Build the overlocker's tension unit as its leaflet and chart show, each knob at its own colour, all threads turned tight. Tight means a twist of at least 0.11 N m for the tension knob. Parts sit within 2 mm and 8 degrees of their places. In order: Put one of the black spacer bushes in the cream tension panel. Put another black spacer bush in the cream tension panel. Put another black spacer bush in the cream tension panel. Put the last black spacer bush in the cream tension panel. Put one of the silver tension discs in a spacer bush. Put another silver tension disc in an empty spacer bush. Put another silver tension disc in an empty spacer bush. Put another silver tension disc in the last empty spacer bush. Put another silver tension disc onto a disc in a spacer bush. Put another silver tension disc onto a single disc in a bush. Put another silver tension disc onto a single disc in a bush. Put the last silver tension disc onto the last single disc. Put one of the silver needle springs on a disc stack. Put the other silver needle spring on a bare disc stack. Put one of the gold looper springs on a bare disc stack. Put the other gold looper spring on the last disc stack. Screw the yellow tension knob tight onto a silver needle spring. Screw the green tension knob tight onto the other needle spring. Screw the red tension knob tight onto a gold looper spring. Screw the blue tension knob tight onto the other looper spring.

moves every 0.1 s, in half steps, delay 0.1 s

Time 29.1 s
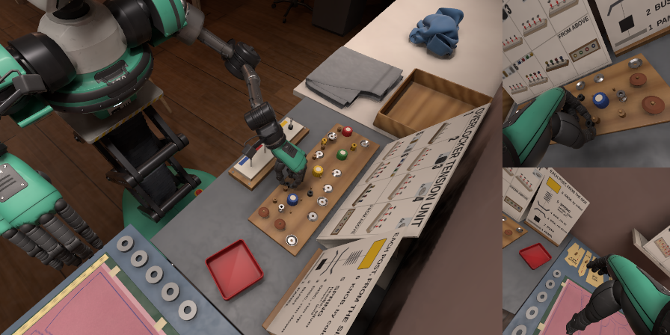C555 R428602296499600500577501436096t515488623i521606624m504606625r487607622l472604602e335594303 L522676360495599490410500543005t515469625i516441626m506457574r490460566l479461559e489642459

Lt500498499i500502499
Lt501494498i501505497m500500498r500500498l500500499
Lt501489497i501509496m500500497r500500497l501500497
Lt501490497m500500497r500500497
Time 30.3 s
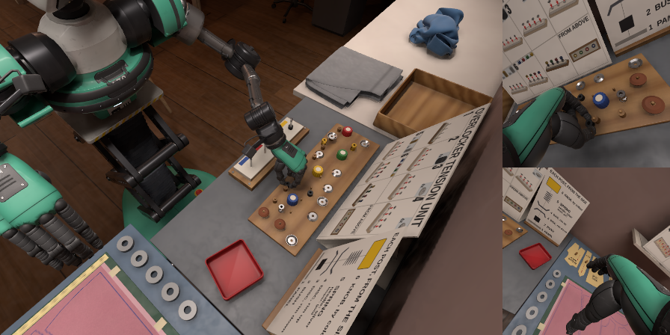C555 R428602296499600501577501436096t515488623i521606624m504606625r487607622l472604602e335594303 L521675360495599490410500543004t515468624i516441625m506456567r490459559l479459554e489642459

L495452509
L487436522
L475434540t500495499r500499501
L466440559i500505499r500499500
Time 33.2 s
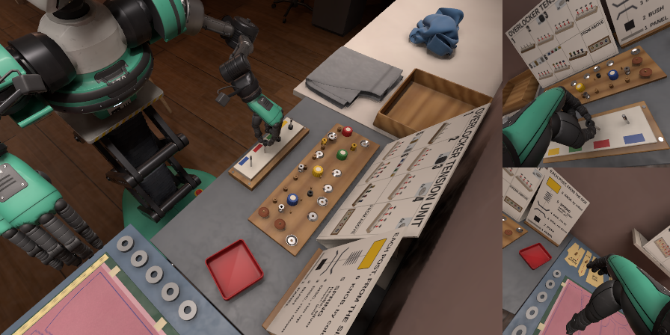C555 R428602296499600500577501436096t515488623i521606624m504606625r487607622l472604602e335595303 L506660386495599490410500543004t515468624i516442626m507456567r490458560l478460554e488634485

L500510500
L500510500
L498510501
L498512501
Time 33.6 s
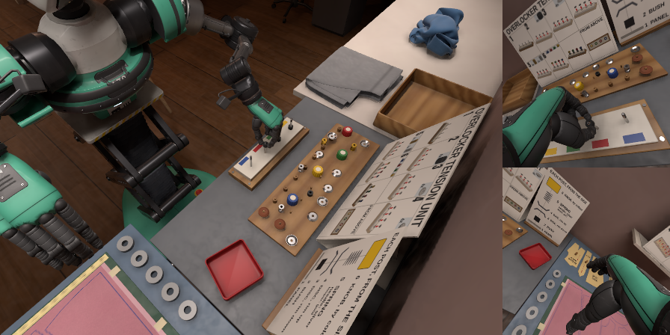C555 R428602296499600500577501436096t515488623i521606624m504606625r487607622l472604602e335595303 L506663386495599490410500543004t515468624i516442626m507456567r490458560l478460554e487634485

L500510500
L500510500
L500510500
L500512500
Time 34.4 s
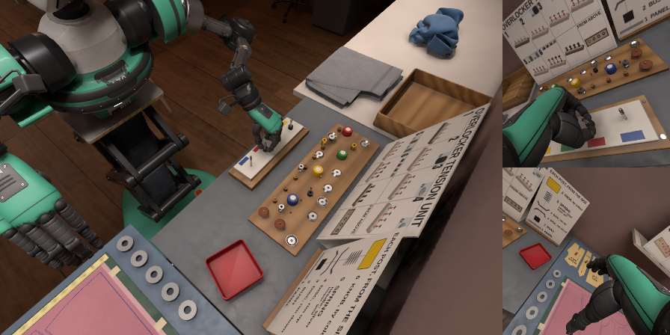C555 R428602296499600500577501436096t515488623i521606624m504606625r487607622l472604602e335594303 L506667386495599490410500543004t515468624i516442626m507456567r490458560l478460554e486635486

L500512500
L500508500
hold
hold
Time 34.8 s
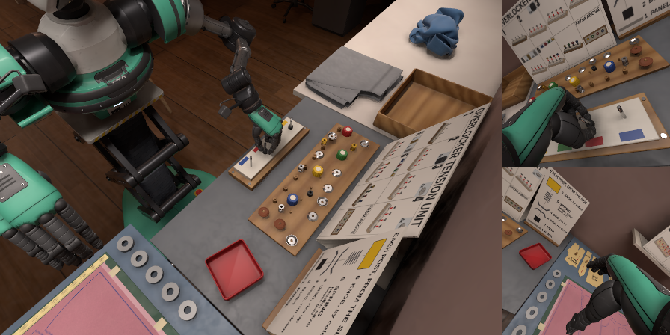C555 R428602296499600500577501436096t515488623i521606624m504606625r487607622l472604602e335595303 L506669386495599490410500543004t515468624i516442626m507456567r490458560l478460554e486636486

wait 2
L500500500t500498499i500502499
L500502500t500499500i500501500
L500500500t500501500i500499500
Lt500501500i500498500
L500496500t500502500i500498500
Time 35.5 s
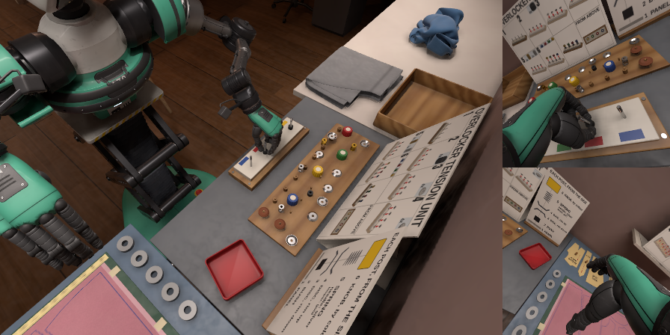C555 R428602296499600500577501436096t515488623i521606624m504606625r487607622l472604602e335595303 L506670386495599490410500543006t515469624i516441626m507456567r490458560l478460554e486636486

L500490500t500503500i500497500
L498472501t500505500i499493500m500500502r500500502l500500502
L500454500500498500500t500503500m500501504r500502503l501501502
L506434493500494500500m500501505r500501504l501501504e520488475
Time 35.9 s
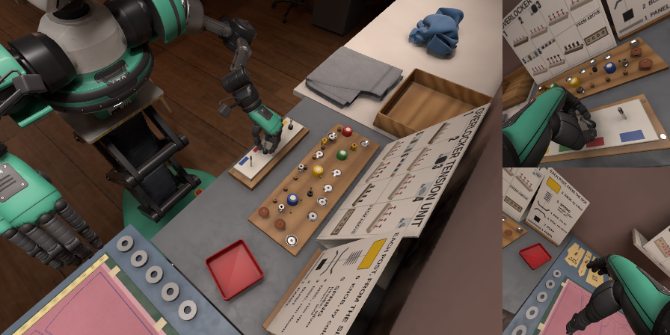C555 R428602296499600500577501436096t515488623i521606624m504606625r487607622l472604602e335595303 L506665386495599490410500543013t515473624i516435626m507456568r490458561l478460555e487635485

L517420482500488500500r500501503
L538436461500480500500m500500502
L560466441500476500500m499500502r500500502l500500501
L570494428500474500500
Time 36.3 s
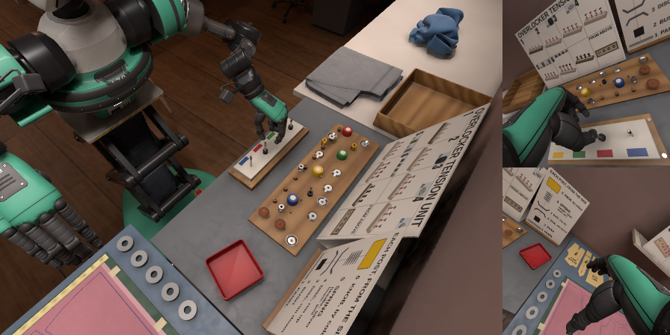C555 R428602296499600500577501436096t515488623i521606624m504606625r487607622l472604602e335594303 L512652380497599489405500533014t515474624i515433626m507457573r490460565l479461559e492636471

L572512428502474499500l500500501
L570524428500474500500
L567530432499474498500
L558530442499476498500
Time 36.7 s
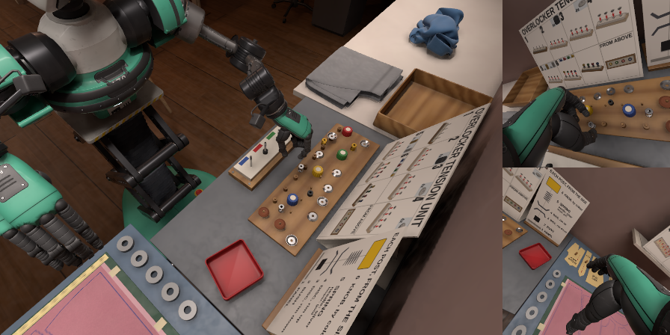C555 R428602296499600500577501436096t515488623i521606624m504606625r487607622l472604602e335594303 L528655364497599490401499514014t515474624i515432626m506457574r490460566l479461560e493636450

L547526455499480498500e499490444
L531520470499488496500
L519512484499492496500
L508506493
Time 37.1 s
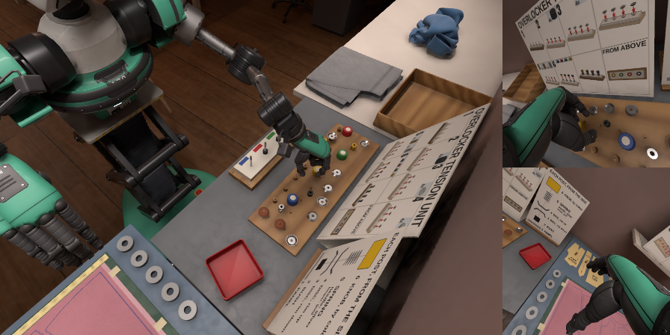C555 R428602296499600500577501436096t515488623i521606624m504606625r487607622l472604602e335594303 L536659356500599490400500502014t515474624i515432626m506457574r490460566l479461560e492635441

L502502499
hold
hold
L501528493
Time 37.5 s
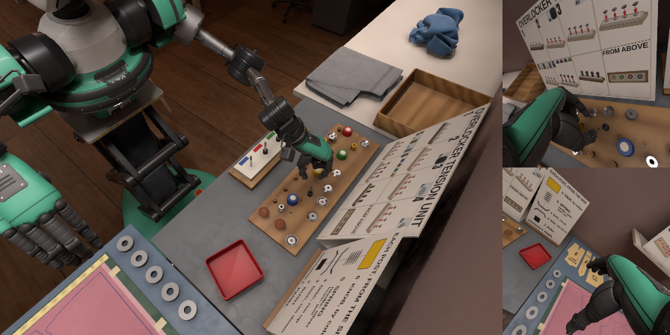C555 R428602296499600500577501436096t515488623i521606624m504606625r487607622l472604602e335594303 L537660355500599489400500501014t515474624i515432626m506457574r490460566l479461560e492635441

L501556487
L500568485
L500562489
L500544496
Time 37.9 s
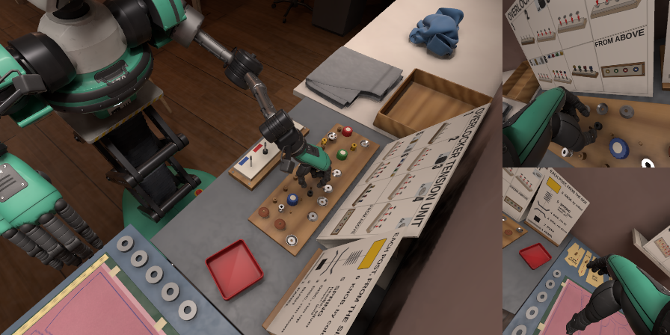C555 R428602296499600501577501436096t515488623i521606624m504606625r487607622l472604602e335594303 L537673352500599490400500501014t515474624i515432626m506457574r490460566l479461560e489638440

L500524500
hold
L498502501
Lt500497500i500503500
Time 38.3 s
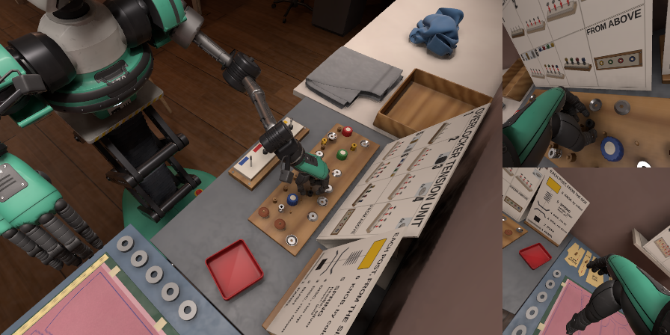C555 R428602296499600500577501436096t515488623i521606624m504606625r487607622l472604602e335594303 L537676352500599489400500501014t515474624i515432626m506457574r490460566l479461560e489639440

Lt500495500i500506500
hold
Lt500496500i500506500
Lt500496500i501506500
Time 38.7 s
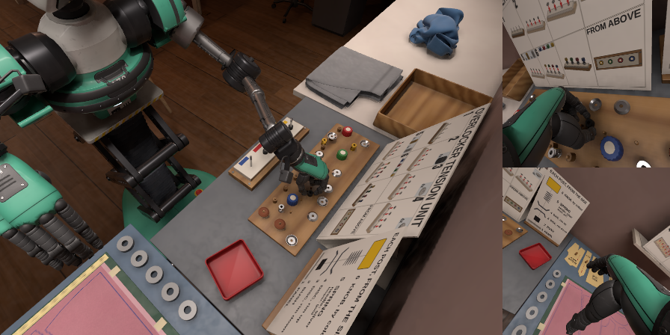C555 R428602296499600500577501436096t515488623i521606624m504606625r487607622l472604602e335594303 L537676352500599489400501501006t515469624i515438626m506457574r490460566l479461560e489639440

Lt500496500i501506500
Lt500498499i500504499
Lt501494498i501507497m500500499r500500498l500500498
Lt501490497i501510496m501500497r500500497l501500497
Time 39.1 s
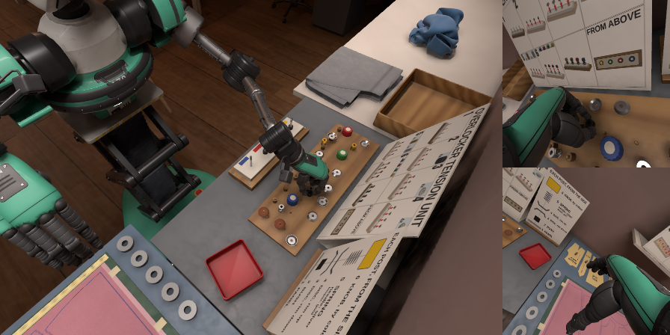C555 R428602296499600501577501436096t515488623i521606624m504606625r487607622l472604602e335594303 L537676352500599489400500501004t515468624i516442625m506457573r490460565l479461559e489639440

Lt501489497
Lt501489497m500500497r500500497l501499497
Lm500500497r500500497
Lt500491498i501508498m500500497l500500498
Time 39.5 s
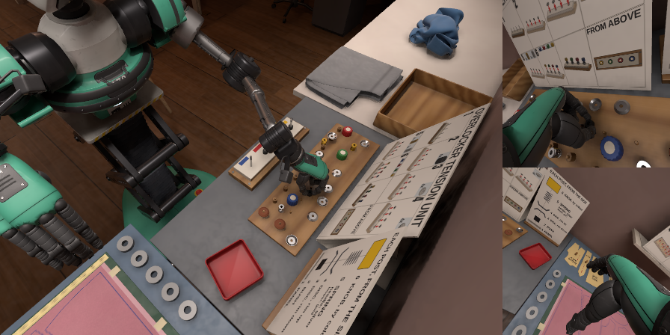C555 R428602296499600500577501436096t515488623i521606624m504606625r487607622l472604602e335594303 L537676352500599489400500501003t515468624i516442625m506456569r490460561l479460555e489639440

L500496500t500495499i500504499m500500497r500500497l500500498
L500482500i501504499m500500497r500499498l500499498
L496464501500504500500l500499499
L484448509500514500500m500499500e515486522
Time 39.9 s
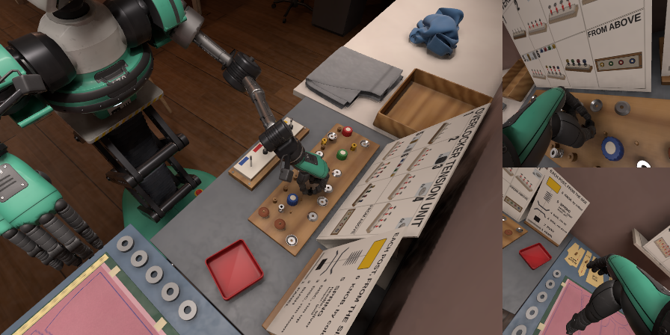C555 R428602296499600501577501436096t515488623i521606624m504606625r487607622l472604602e335594303 L537672352500599489400501502004t515468624i516441626m507456566r490459559l479460553e489638440

L468440517500524500500
L451444528500530500500i500505498m500500501r499500501l500500501
L438456534501534502500t501494498i501507498
L430466535501534502500t501493498m500500499r500499500l500499500
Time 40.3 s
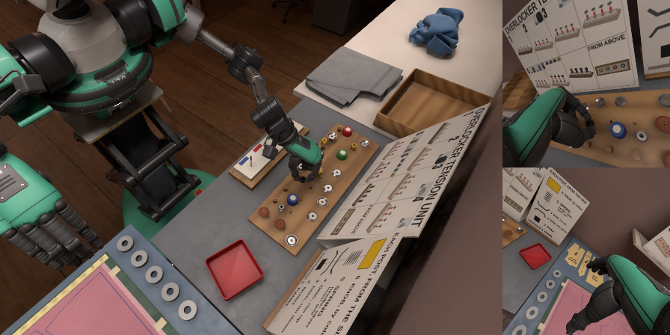C555 R428602296499600501577501436096t515488623i521606624m504606625r487607622l472604602e335594303 L527661358498599489402501522004t515468624i516441626m507456567r490459560l478460554e492637450

L426472536501534502500t501492498i501508498m500500498r500499498l500499499
L423480538503534501500t501491498i501509497m500500497l500499498
L423486540503534501500t501490497i501510496r500499498e500494558
L423490540501534502500m500499498r500499498l500500498e499492561
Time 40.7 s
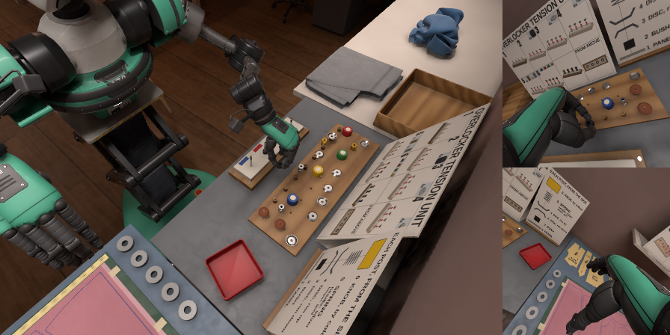C555 R428602296499600501577501436096t515488623i521606624m504606625r487607622l472604602e335594303 L511656365496599491411501545004t515467624i516442625m507456565r490458558l478458552e492637462

L425494539501532502500m500499498e497494557
L435498533501528502500
L450500525501522502500
L469500515501514502500
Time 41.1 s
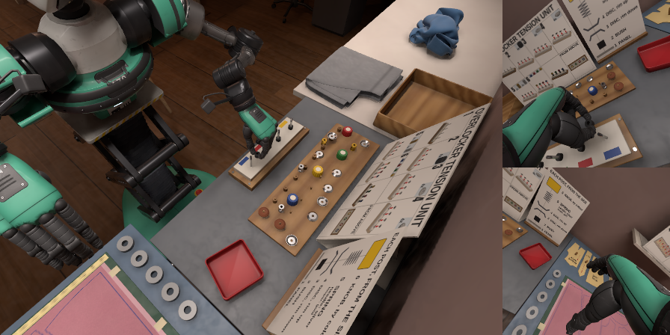C555 R428602296499600501577501436096t515488623i521606624m504606625r487607622l472604602e335595303 L498655372494599492422501562004t515467624i516442625m507455563r490457556l478459551e491636472

L483502507501508502500t501492498i501508498
L493502503t501495499i501505499m500500501
Lt500496499i500504499m500501502r500501501l501500502
Li501505499m500501503r500501502l501501502
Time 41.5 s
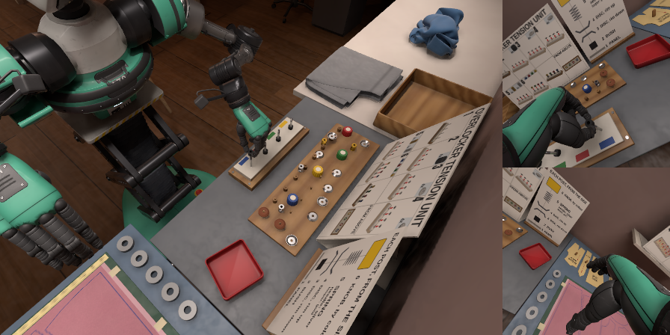C555 R428602296499600501577501436096t515488623i521606624m504606625r487607622l472604602e335595303 L495656373493599492424500565004t516467624i516441626m507455564r490457557l478459551e491636474

Lm500501503r500501503l501501502
Ll500501502
hold
hold
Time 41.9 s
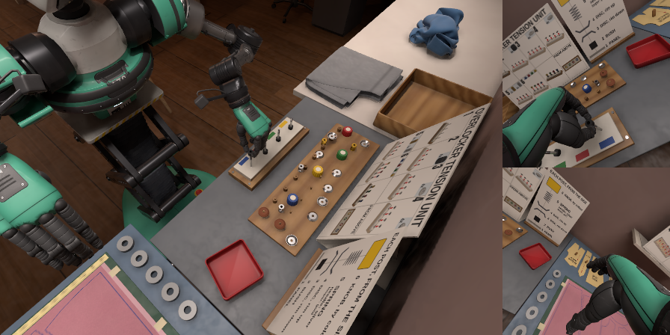C555 R428602296499600500577501436096t515488623i521606624m504606625r487607622l472604602e335595303 L495656373493599492424500565004t515467624i516441626m507456567r490458560l478460554e491636474

L500500500
L500504500
L500508500
L500508500
L500506500
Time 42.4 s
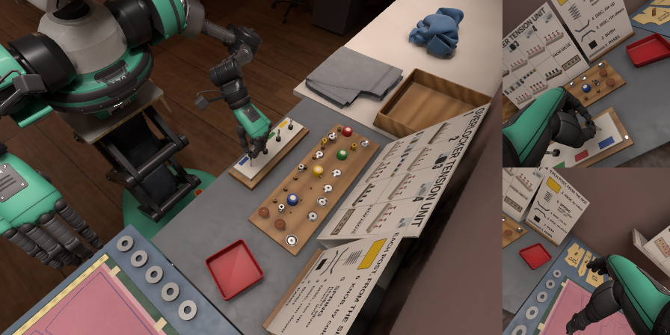C555 R428602296499600500577501436096t515488623i521606624m504606625r487607622l472604602e335595303 L495657373493599492424500565004t515467624i516441626m507456567r490458560l478460554e490636474

L500508500
L500508500
L500510500
L500510500
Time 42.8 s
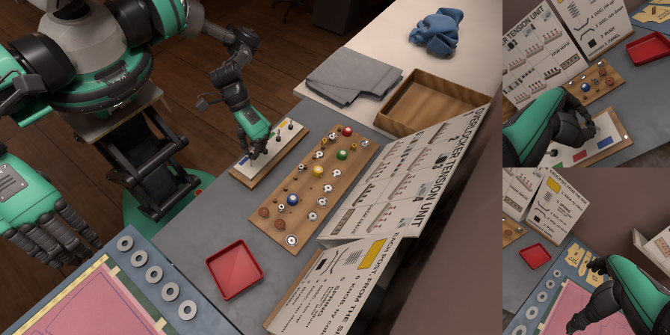C555 R428602296499600500577501436096t515488623i521606624m504606625r487607622l472604602e335595303 L495659373493599492424500565004t515467624i516441626m507456567r490458560l478460554e490637474

L500512500
L500512500
L500510500
L500510500
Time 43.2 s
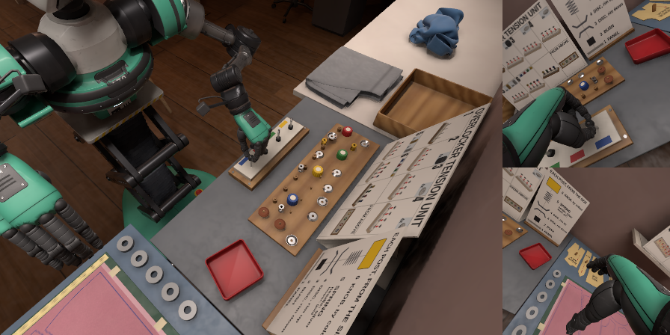C555 R428602296499600500577501436096t515488623i521606624m504606625r487607622l472604602e335595303 L495662373493599492424500565004t515467624i516441626m507456567r490458560l478460554e489637475

L500510500
L498510501
L498512501
L500512500
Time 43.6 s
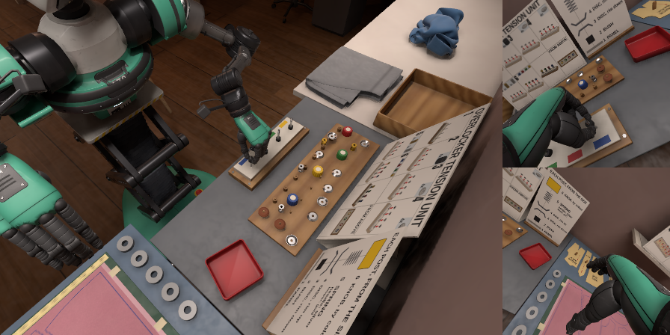C555 R428602296499600500577501436096t515488623i521606624m504606625r487607622l472604602e335595303 L495664373493599492424500565004t515468624i516441626m507456567r490458560l478460554e489638476

L501510502
L501510502
L500512500
L500512500
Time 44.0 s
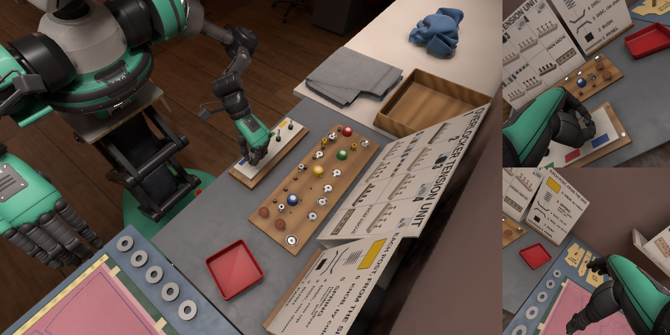C555 R428602296499600500577501436096t515488623i521606624m504606625r487607622l472604602e335595303 L495667373493599492424500565004t515468624i516441626m507456567r490458560l478460554e488639477

L500510500
L500510500
L500510500
L500508500
